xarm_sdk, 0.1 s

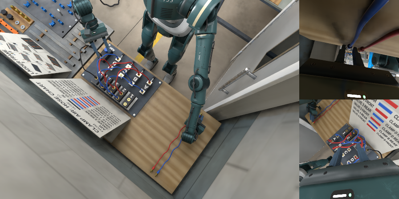R 459 -68 335, 31 53 -79, 87 -50 0, 44. L 349 524 18, -79 0 -62, 0 -100 0, 22. Base. Camera 640 366 1208, -15 -12 -98, -62 79 0
right.set_servo_cartesian([459.3, -68.4, 334.7, 179.8, -37.7, 60.3])
right.set_gripper_position(339)
left.set_servo_cartesian([348.7, 524.1, 17.8, 179.9, 52.0, 0.2])
left.set_gripper_position(171)
base.move(0.0, 0.0, 0.0)

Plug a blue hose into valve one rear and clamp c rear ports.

right.set_servo_cartesian([459.3, -68.6, 334.6, 179.8, -37.7, 60.3])
left.set_servo_cartesian([348.7, 524.0, 17.9, 180.0, 51.9, 0.2])
left.set_gripper_position(1)
base.move(0.1, 0.1, 0.0)
